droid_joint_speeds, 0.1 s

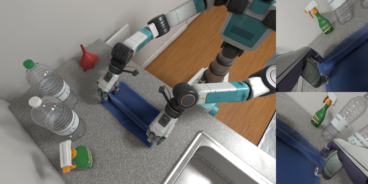R joints 72 30 -39 58 40 -66 15, 770 -300 943, 11 -1 -99, 99 -3 11, 46, tips 15 17 122, 21 78 123, 4 78 123, -13 78 120, -28 80 107. L joints 88 3 -78 48 46 -63 49, 767 -28 943, 12 0 -99, -99 3 -12, 45, tips 15 -17 122, 21 -78 123, 4 -78 123, -12 -78 119, -28 -80 107. Torso joints 346. Camera 922 50 1617, -33 -34 -88, -66 75 -4

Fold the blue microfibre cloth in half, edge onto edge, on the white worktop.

[-0.27, 0.07, 0.07, 0.28, -0.37, 0.65, 0.24, 0.51, 0.000, 0.000, 0.000, 0.000, 0.000, 0.000, 0.000, 0.000, 0.000, 0.000, 0.000, 0.000, 0.000, 0.000, 0.000, -0.14, 0.20, -0.15, 0.38, -0.81, 0.46, 0.68, 0.51, 0.000, 0.000, 0.000, 0.000, 0.000, 0.000, 0.000, 0.000, 0.000, 0.000, 0.000, 0.000, 0.000, 0.000, 0.000, 0.000]
